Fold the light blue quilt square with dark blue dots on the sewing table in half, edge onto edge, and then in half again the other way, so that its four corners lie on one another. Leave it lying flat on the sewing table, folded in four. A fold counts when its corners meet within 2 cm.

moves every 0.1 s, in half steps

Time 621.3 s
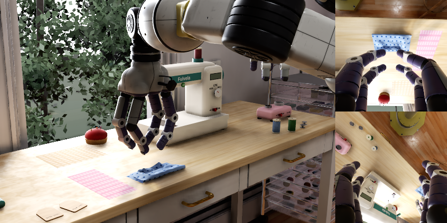C513 R590544614500600500498500400202t529383735i529616735m471616735r471384735e671481697 L490589546498600502428500430035t530530734i529470734m471470734r471530734e548501443

L507546488510500511500
L507546488511500509500
L507538493509500505500
L504530498
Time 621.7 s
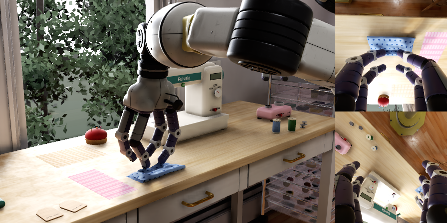C513 R590544614500600500498500400202t529383735i529616735m471616735r471384735e671481697 L491598544492599507428499430035t530530734i529470734m471470734r471530734e549506433

L500524500e499504497
L500518500
L500510500
hold
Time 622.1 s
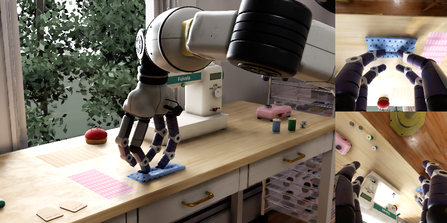C513 R590544614500600500498500400202t529383735i529616735m471616735r471384735e671481697 L491602545493599508428500430035t530530734i529470734m471470734r471530734e549507433

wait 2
Lt500514500i500486500m500487500r500512500
L499502502t500529500i500470500m500475500r500524500
Lt500539499i500455499m500466500r500533500
L499502502t499541497i500455497m500472500r500528500
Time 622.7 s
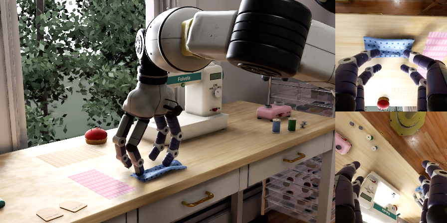C513 R590544614500600500498500400202t529383735i529616735m471616735r471384735e671481697 L491602545493599508428500430091t530559734i529443734m471447735r471553735e549507433

L499502502t500518499i500466496
Lt500498501i500490499
L499500502t500490502i500510502
L496500502t500493501i500516503
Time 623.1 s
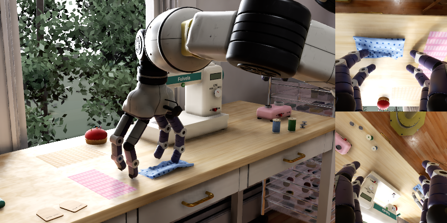C513 R590544614500600500498500400202t529383735i529616735m471616735r471384735e671481697 L490602545493599508428500430130t529573734i529417732m471431735r471569735e548507433

Li500512502
L499500502i500507501
L499502502i500505501
Li500504501
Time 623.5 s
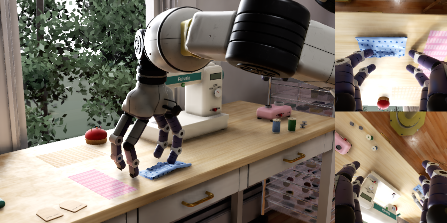C513 R590544614500600500498500400202t529383735i529616735m471616735r471384735e671481697 L490602546493599508428500430116t529570734i529429734m471430735r471569735e548507434

L497502501i500504501
L496502502
hold
L497502501
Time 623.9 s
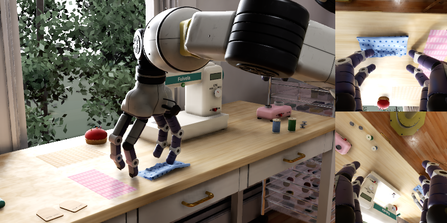C513 R590544614500600500498500400202t529383735i529616735m471616735r471384735e671481697 L490602546493599508428501430114t529570734i529431735m471430735r471569735e548507434

L497502501i500502500
L496502502
hold
L499502502
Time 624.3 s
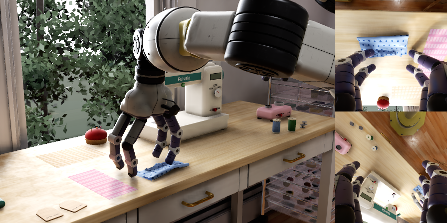C513 R590544614500600500498500400202t529383735i529616735m471616735r471384735e671481697 L489602546493599508428501430113t529570734i529432735m471430735r471569735e548507435

L499502502i500500499
L498502503
hold
L499502502i500499500
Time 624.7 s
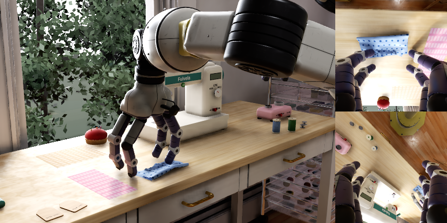C513 R590544614500600500498500400202t529383735i529616735m471616735r471384735e671481697 L489602547493599508428500430113t529570734i529432734m471430735r471569735e548507435

L499500502
L496500502i500498501
hold
L499502502
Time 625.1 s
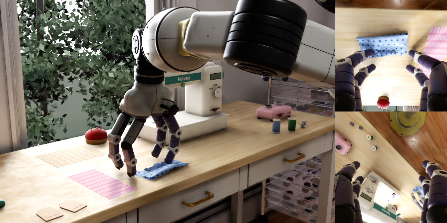C513 R590544614500600500498500400202t529383735i529616735m471616735r471384735e671481697 L488602547493599508428500430114t529570734i529431734m471430735r471569735e548507436

L499502502
L498500503
L499494502i500498500
L500486500
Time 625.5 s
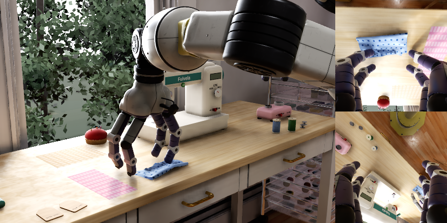C513 R590544614500600500498500400202t529383735i529616735m471616735r471384735e671481697 L488601547493599508428500430115t529570734i529430735m471430735r471569735e548507436

L498472499i500499500
L498466499i500501500
L500478500
hold
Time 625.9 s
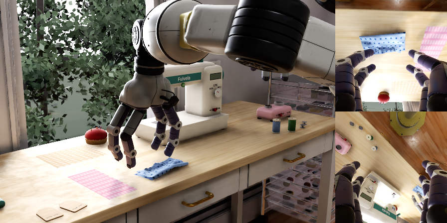C513 R590544614500600500498500400202t529383735i529616735m471616735r471384735e671481697 L488596547493599508428500430114t529570734i529430735m471430735r471569735e548505436

hold
L503488499496500495500t500494500i500506500m500506500r500494500
L505474496491500492500t500488500i500512500m500512500r500488500
L505470496489502491500t500488500i500512500m500512500r500488500
